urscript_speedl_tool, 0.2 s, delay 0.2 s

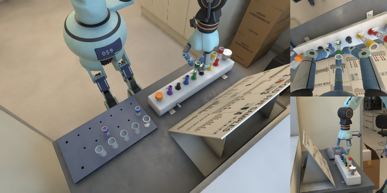R 170 473 452, 1 100 -2, 96 -2 -27, 27, tips 0 -21 146, 18 11 146, -20 11 146. Base. Camera 592, -5 83 55, 100 5 0

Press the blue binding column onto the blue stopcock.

speedl(in_tool([-0.013, -0.006, -0.083, 0.00, 0.00, -0.17]), a=5)
rq_move(204)
set_thumb([0.000, 0.000, 0.000])
set_index([0.000, 0.000, 0.000])
set_middle([0.000, 0.000, 0.000])
set_base([0.000, 0.000, 0.00])
